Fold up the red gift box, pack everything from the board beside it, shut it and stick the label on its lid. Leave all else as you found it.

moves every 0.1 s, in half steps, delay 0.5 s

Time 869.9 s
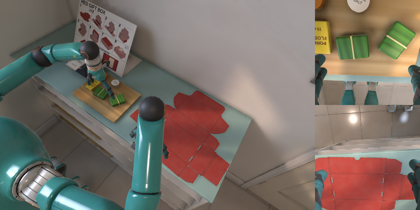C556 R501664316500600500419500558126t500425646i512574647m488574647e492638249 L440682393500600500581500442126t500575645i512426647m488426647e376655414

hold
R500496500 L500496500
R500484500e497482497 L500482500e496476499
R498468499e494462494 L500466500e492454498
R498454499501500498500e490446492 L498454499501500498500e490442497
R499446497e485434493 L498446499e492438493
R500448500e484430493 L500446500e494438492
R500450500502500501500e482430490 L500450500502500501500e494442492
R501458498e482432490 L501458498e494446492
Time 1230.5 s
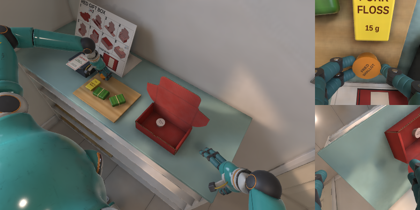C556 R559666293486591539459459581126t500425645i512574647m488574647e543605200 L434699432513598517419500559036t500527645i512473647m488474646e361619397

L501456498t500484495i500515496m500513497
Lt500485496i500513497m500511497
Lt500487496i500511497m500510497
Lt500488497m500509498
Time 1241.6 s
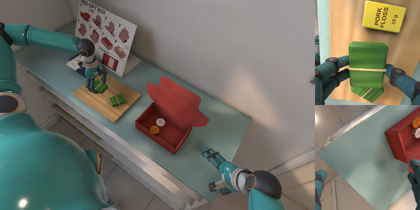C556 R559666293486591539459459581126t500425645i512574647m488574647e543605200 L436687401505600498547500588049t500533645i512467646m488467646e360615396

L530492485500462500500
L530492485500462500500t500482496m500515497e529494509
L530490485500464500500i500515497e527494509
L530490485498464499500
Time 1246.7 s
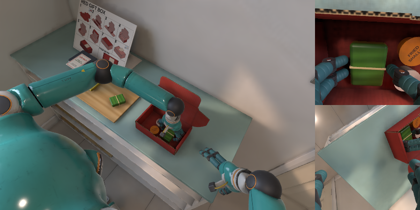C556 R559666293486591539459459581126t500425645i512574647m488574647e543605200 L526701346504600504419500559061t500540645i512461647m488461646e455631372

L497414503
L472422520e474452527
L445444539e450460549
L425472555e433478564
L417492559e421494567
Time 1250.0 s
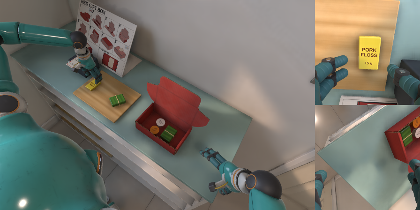C556 R559666293486591539459459581126t500425645i512574647m488574647e543605200 L423688416502600503418500557062t500540645i512461647m488461646e353612392

hold
hold
hold
Lt500492500i500508500m500508500
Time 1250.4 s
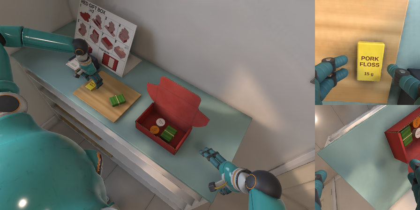C556 R559666293486591539459459581126t500425645i512574647m488574647e543605200 L423697415502600503417500556062t500540645i512461647m488461646e354615393

Lt500488500i500512500m500512500
Lt500488500i500512500m500512500
Lt500492499i500506499m500506499
Lt500482494i500514496m500514496
Lt500471489i500522493m500522493
L500492500t500472489i500522493
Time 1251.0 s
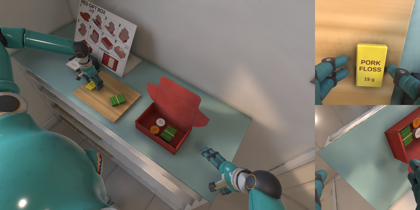C556 R559666293486591539459459581126t500425645i512574647m488574647e543604200 L423700415502600503417500556059t500539645i512462647m488462646e354616393

L500478500i500523493m500522493
L500456500t500475491i500521494m500521494
L500436500t500476491m500520494
L502440501t500477492i500520495m500519495
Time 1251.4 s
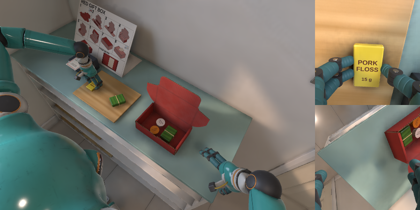C556 R559666293486591539459459581126t500425645i512574647m488574647e543605200 L423700415502600503417500556039t500528645i512472646m488472646e354616393

L500470500t500478492i500519495
Lt500478493m500518495
Lt500479493i500518495
hold
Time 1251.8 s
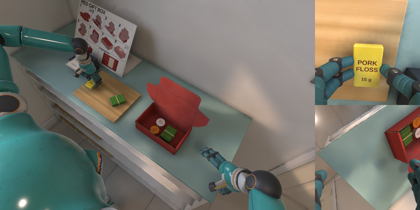C556 R559666293486591539459459581126t500425645i512574647m488574647e543605200 L423693415502600503417500555038t500527644i512472646m488472646e353614393

Li500517495
L506500496t500480494m500517496
L537492476e525498513
L571484456500502500500
L588478444
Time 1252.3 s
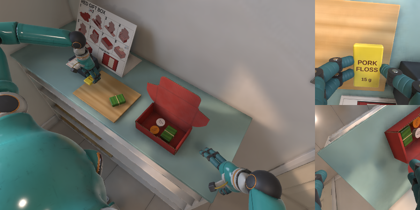C556 R559666293486591539459459581126t500425645i512574647m488574647e543605200 L423687415502600503417500556038t500528645i512472646m488472646e352612391

L588480443500502500500
L588480444t500481494i500515496m500515496
L588482444498502499500
L589484445498502499500e591500519
L590486443500502500500
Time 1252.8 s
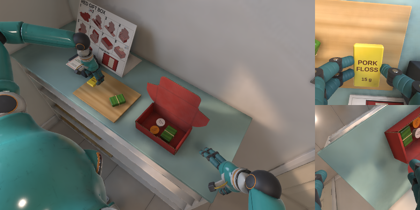C556 R559666293486591539459459582126t500425645i512574647m488574647e543605200 L431685410502600503417500556038t500528645i512472646m488472646e358612394

L589488441501502498500
L587490440
L586492442
L586496444500502500500
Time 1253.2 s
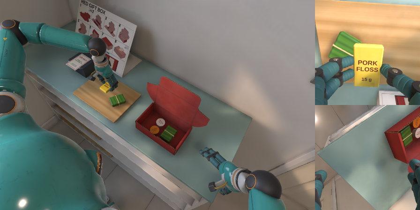C556 R559665293486591538459459582126t500425645i512574647m488574647e543605200 L450681398502600503418500557038t500528645i512472646m488472646e375615401

L583500445e597500481
L586500444
L588500444
L588504444
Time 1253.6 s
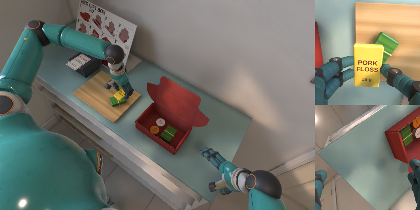C556 R559666293486591538459459582126t500425645i512574647m488574647e543605200 L469679385502600503419500558038t500528645i512472646m488472646e396616402

L588504443
L586508444
L565536456e566516459
L540566473
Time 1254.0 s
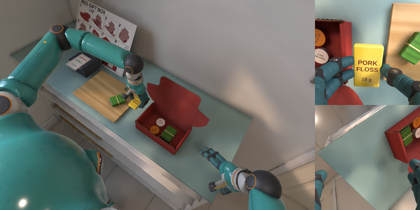C556 R559666293486591538459459582126t500425645i512574647m488574647e543605200 L488678373502600503419500559038t500528645i512472646m488472646e417616398

L518570489
L503558497
L498544499
L497530501
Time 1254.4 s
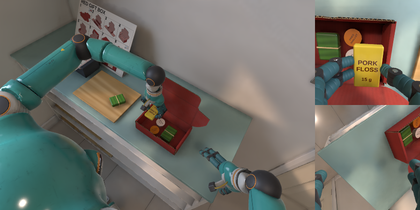C556 R559666293486591538459459582126t500425645i512574647m488574647e543605200 L507679360502600503419500559038t500528645i512472646m488472646e438619389

L497514501
hold
hold
L500500500
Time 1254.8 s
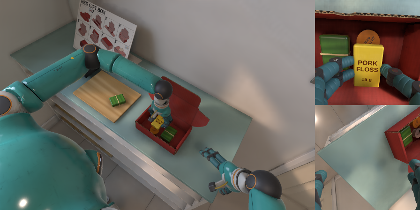C556 R559666293486591539459459581126t500425645i512574647m488574647e543605200 L513693357502600503419500559038t500528645i512472646m488472646e443626385

hold
Lt500490498i500508499m500508499
Lt500501500i500501500m500501500
Lt500501500i500499500m500499500
